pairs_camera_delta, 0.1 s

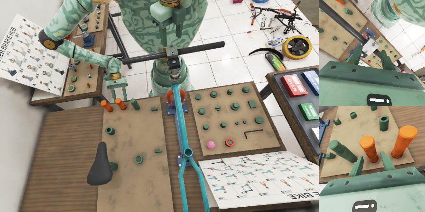R -230 -36 864, 16 97 15, -99 16 7, 50. L 41 -231 498, 9 42 90, 80 -57 19, 52. Base. Camera 787, -13 -43 -90

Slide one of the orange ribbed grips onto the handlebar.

R: position x=+5 y=+21 z=+2 rotation rx=+0.1 ry=-0.1 rz=+0.0 | L: position x=+10 y=+22 z=-16 rotation rx=-0.8 ry=-10.3 rz=-5.6
